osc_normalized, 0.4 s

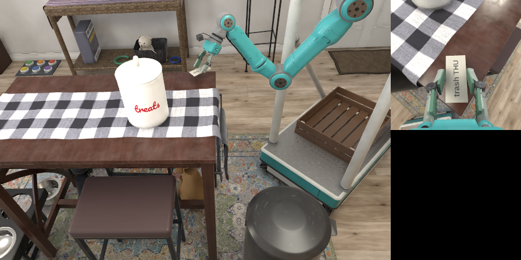R 768 -422 997, 64 -9 -76, -14 -99 1, 44. Camera 1594 527 1815, -45 -56 -70, -74 67 -7

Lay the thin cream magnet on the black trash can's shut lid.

[-0.001, 0.001, 0.019, 0.000, 0.000, 0.000, 0.18]
